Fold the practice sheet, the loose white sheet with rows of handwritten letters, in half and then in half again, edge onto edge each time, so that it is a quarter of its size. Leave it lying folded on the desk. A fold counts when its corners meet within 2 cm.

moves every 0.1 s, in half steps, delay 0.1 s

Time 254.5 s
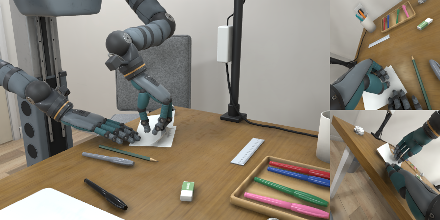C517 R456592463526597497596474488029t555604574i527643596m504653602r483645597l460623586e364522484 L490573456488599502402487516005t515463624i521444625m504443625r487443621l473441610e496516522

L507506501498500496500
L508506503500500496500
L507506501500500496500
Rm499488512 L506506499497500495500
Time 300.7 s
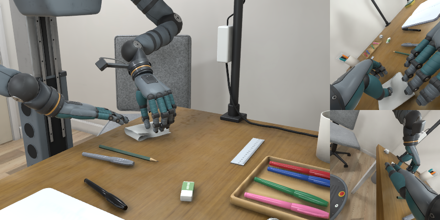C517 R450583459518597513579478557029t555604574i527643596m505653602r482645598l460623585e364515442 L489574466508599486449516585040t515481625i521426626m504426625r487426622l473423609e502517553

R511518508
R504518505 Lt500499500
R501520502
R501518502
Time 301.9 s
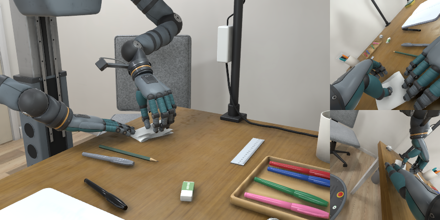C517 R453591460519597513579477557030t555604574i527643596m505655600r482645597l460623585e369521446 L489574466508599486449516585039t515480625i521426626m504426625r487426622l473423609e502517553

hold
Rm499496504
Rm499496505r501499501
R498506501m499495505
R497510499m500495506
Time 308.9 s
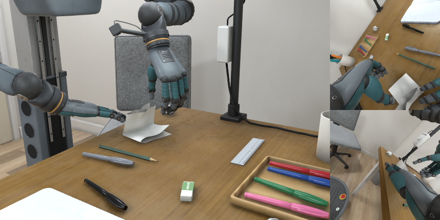C517 R449583465518597513579478557028t555604574i527644597m504650606r482644597l460623585e362516445 L494558460489598517450480584063t511504624i521426626m504426625r487426622l473423609e511505536

Lt499508498
Rm500499500 Lt499507498
Rm500506493 Lt499508497
Lt499509496
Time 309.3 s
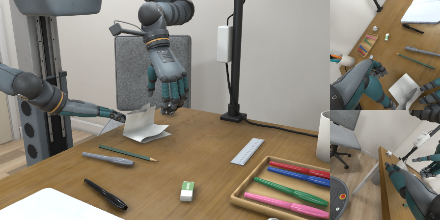C517 R449583465518597513579478557026t555604574i527644597m504647610r482644597l460623585e362516445 L494558460489598517450480584076t509516621i521426626m504426625r487426622l473423609e511505536

Li500496500m500496500r501495500l501496500
Li500495500l501497500
Rm500499500 Li500495500m500496500r500495500l501497500
Lt499505497i500495500m500496500r500495500l500498500
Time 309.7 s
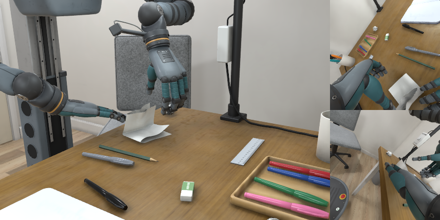C517 R449583465518597513579478557029t555604574i527644597m504651605r482644597l460623585e362516445 L494558460489598517450480584083t509521619i521424626m504424625r488423622l473421610e511505536

Li500495500m500496500r500495500l500498500
Rm500505494 Lt500504498i500496500m500496500r500495500l500498500
Lt500501500m500496500l500498500
Ll500498500
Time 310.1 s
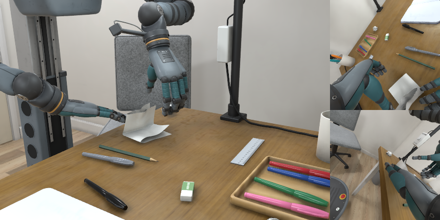C517 R449583465518597513579478557027t555604574i527644597m504648609r482644597l460623585e362516445 L494558460489598517450480584094t508526616i521417626m504418625r488417622l473418610e511505536

Lt500503498l500498500
Ll500498500
Ll499498500
Lt499500500l499498500
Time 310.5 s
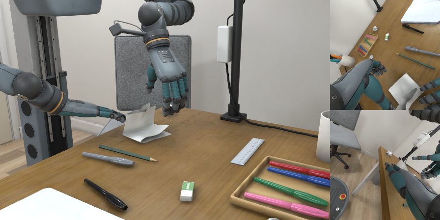C517 R449583465518597513579478557028t555604574i527644597m504650606r482644597l460623585e362516445 L494558460489598517450480584095t508526616i521416626m504416625r488415622l473415610e511505536

Lt500499501
R498500501
R493500499 L493500503500498500500t500502499
R487500495 L486502504501494502500
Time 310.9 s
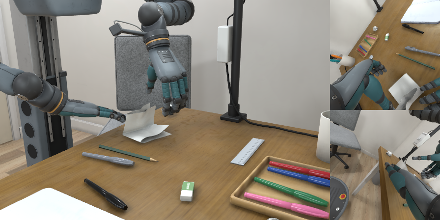C517 R449583465518597513579477557028t555604574i527644597m504650606r482644597l460623585e362516445 L495558460489598517450480584093t508524617i521416626m504416625r488415622l472413610e511505536

R483500492 L479502503499494503500
R483500492 L478502501499494503500
R484500490 L478506501499492503500
R485500487 L477508502499492503500
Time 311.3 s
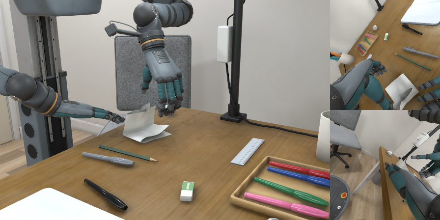C517 R446583463518597513579477557028t555604574i527644597m504650606r482644597l460623585e360513444 L491558460487598517446479582095t508526616i521416626m504416625r488415622l472413610e510506535

R486500484 L478508501499492503500
R488502484 L478506501499492503500
R488502484 L480508500501494502500e495504489
R488500484 L480510500500494500500
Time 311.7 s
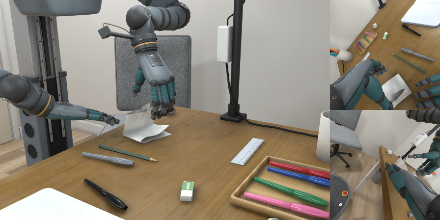C517 R443583460519597513579477557028t555604574i527644597m504650606r482644597l460623585e359511442 L487560460484598515442478579095t508526616i521416626m504416625r488415622l472413610e507509534

R490500483 L482512500497494499500
R493500481 L483514501496494500500
R495502485 L487514500
R496500486 L489512501497496499500
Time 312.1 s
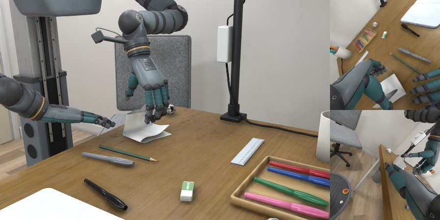C517 R441584455518597513579477557028t555604574i527644597m504650606r482644597l460623585e358509441 L482563459483598513438479576095t508526616i521416626m504416625r488415622l472413610e506511532

R498500492 L492508502
hold
R499500503
hold
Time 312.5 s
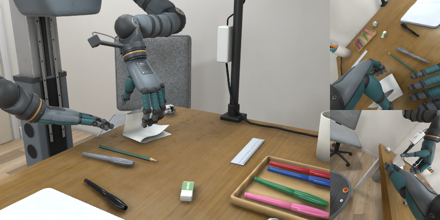C517 R440584453518597513579477557028t555604574i527644597m504650606r482644597l460623585e359509441 L480565459484598512437480575095t508526616i521416626m504416625r488415622l472413610e504512532

hold
L501504502503500501500
L502510499504500503500
Rm500499500 L502514499
Rm500503496 L501516502504500503500
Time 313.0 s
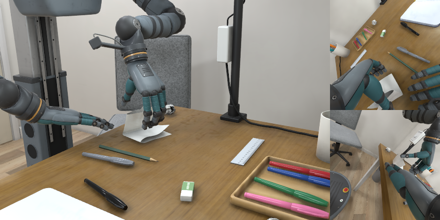C517 R440584453518597513579477557028t555604574i527644597m504650606r482644597l460623585e359509441 L481566458482597514437478575095t508526616i521416626m504416625r488415622l472413610e504512531

L502518504504500503500
L501518502504500503500
L501520502504500503500
L501520502502500504500
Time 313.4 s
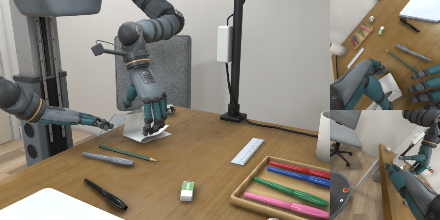C517 R440584453518597513579478557028t555604574i527644597m504650607r482644597l460623585e359509441 L481570459481597516437475574095t508526616i521416626m504416625r488415622l472413610e503513531

L501518502502500504500
L502516504
L499514503501500502500
L499512503
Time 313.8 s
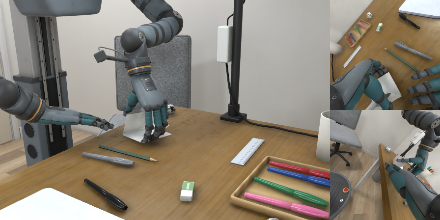C517 R440584453518597513579478557028t555604574i527644597m504650606r482644597l460623585e359509441 L481574459478596518438472574095t508526616i521416626m504416625r488415622l472413610e502514531

L499506503
L499502503502502499500
hold
L499502503500500500500
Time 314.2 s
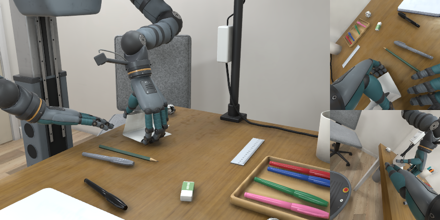C517 R440584453518597513579478557028t555604574i527644597m504650606r482644597l460623585e359509441 L481576459478596519439471574095t508526616i521416626m504416625r488415622l472413610e502515531

Li500499499m500499500
Li501498499m501498500
Lt500496502
Lt501488506m501497501
Lt502491504i500501501m500498501
Lt502486505
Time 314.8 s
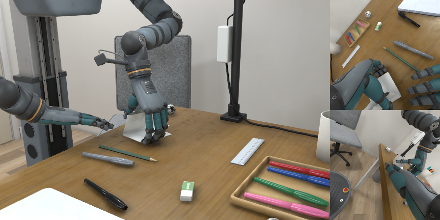C517 R440584453518597513579478557028t555604574i527644597m504650606r482644597l460623585e359509441 L481576459478596519439472574094t508524617i522415625m504416625r488415622l472413610e501515531

Lt502486505i499501501
Lt502486504i499502500m499498501
Lt502487503i499502500
Lt501493501m499497500
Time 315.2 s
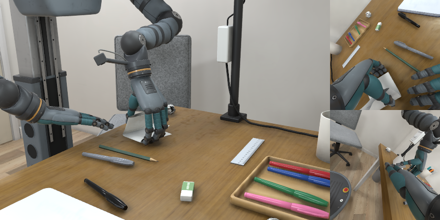C517 R440584453518597513579478557028t555604574i527644597m504650606r482644597l460623585e359509441 L481576458478596518438472574075t511506625i521416626m504416625r488415622l472413610e502515531

Lt501492501i500499500m500497500
Lt501492500
Lt501492500m501497500
Lt501493500i501499500
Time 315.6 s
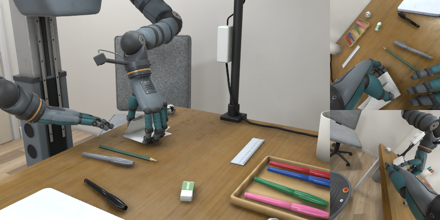C517 R440584453518597513579477557028t555604574i527644597m504650606r482644597l460623585e359509441 L481576458478596519439472574065t512496626i520417626m504416625r488415622l472413610e501515531

Lt501493500m501498501
Lt501494499i501498499m501500501
Lt501495499m501501501
Lt501496499i500499500
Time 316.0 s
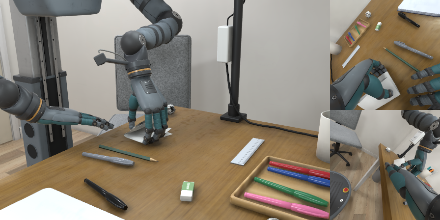C517 R440584453518597513579478557028t555604574i527644597m504650606r482644597l460623585e359509441 L481576459478596519439472574055t514486626i521416625m504415625r488415622l472413610e502515531

Lt501495500i500501501m500500501
Lt501496500
Li499502500
Li499503500
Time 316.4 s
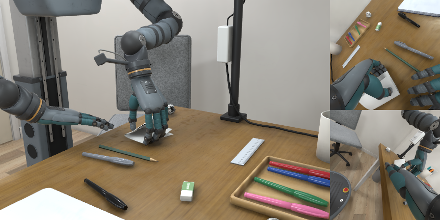C517 R440584453518597513579478557028t555604574i527644597m504650606r482644597l460623585e359509441 L481576458479596518438472574051t515481625i522415625m505417626r488415622l472413610e502515531

Li499501500
hold
L498502505497500499500i500499500
L496504506493500494500
L496506506489500492500
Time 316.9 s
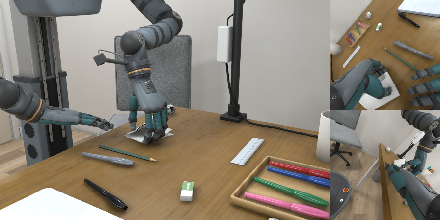C517 R440584453518597513579478557028t555604574i527644597m504650606r482644597l460623585e359509441 L481576459480596517438474574048t515480625i520416626m505417626r488415622l472413610e502515531

L496508506489498492500
L494508507489498490500e499504512
L494508507489500490500
L496508506489500490500
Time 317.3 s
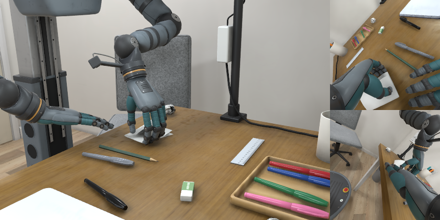C517 R440584453518597513579478557028t555604574i527644597m504650606r482644597l460623585e359509441 L481577459488599508436486576048t515480625i521416626m505417626r488415622l472413610e501516534

L496510506487498491500
L496510506488498493500
L496508506490500493500
L496508506496500495500m500499501
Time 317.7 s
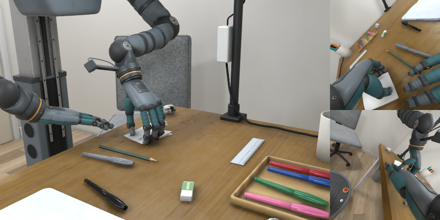C517 R440584453518597513579478557028t555604574i527644597m504650606r482644597l460623585e359509441 L481578459495600499435497576048t515479625i521416626m505418625r488415622l472413610e500518537

L498506505
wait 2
Lt501494500
Lt501491500
hold
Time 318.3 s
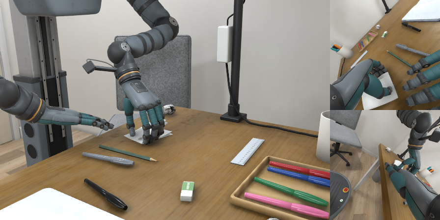C517 R440584453518597513579478557028t555604574i527644597m504650606r482644597l460623585e359509441 L480578459496600498435499576047t515478625i521416626m504417626r488415622l472413610e499519538

Lt501490499
Lt502490499
Rm500499500
Rm500503496 Lt501493499
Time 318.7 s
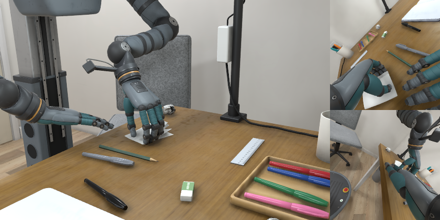C517 R440584453518597513579478557028t555604574i527644597m504650606r482644597l460623585e359509441 L480578459496600498435499576040t516471625i521415625m505417626r488415622l472413610e499519538

Rm500504495
hold
hold
L499506503504500498500
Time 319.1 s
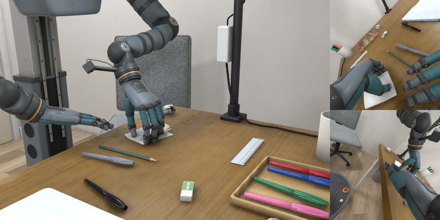C517 R440584453518597513579477557028t555604574i527644597m504650606r482644597l460623585e359509441 L480578459496600498435499576039t516470625i521414625m505417626r488415622l472413610e499519538

L499506503507500497500
Rm500499500 L499506503508500494500
Rm500503496 L497508504508500494500
L496508502508500494500
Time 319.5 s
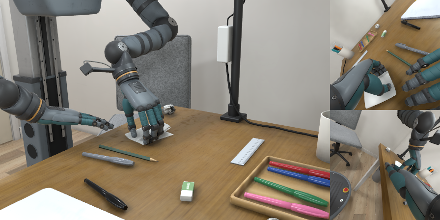C517 R440584453518597513579477557027t555604574i527644597m504648608r482644597l460623585e359509441 L480578459500600502435498576039t516469625i521414625m505417626r488415622l472413610e498519535

L497506504509500496500
hold
Li501504500
hold
